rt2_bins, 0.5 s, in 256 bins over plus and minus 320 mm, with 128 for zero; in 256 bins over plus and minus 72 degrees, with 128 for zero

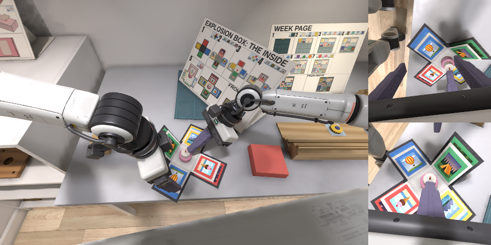R 393 -85 50, -7 58 -81, 99 14 1, 0. L 313 3 125, 5 -21 -98, 98 21 0, 114. Base. Head -10 54. Camera 141 -13 565, 58 -10 -81, -17 -98 0

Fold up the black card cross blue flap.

0 128 128 128 128 128 128 254 117 134 100 145 132 186 28 128 128 128 128 128
